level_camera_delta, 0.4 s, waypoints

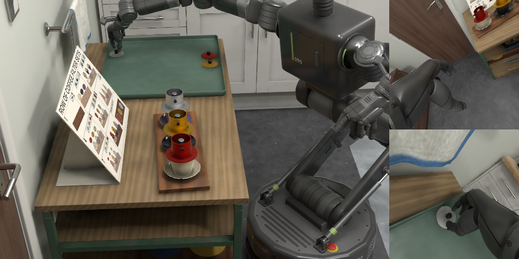R -354 1057 2220, 0 100 0, -58 0 82, 16, tips 15 25 124, 15 68 125, 6 43 74, -10 41 66, -22 39 60. L 392 858 1230, 0 100 0, 97 0 25, 80, tips 15 1 125, 24 -95 126, 6 -94 125, -10 -40 66, -21 -39 60. Base. Camera 1099, -1 56 83, 100 2 0

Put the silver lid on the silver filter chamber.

R499512501500499500494t500504500i500495500m500501500r500500499l500500500 L500500500500500500501t500501500i500500500m500500500l500500500 B500500500
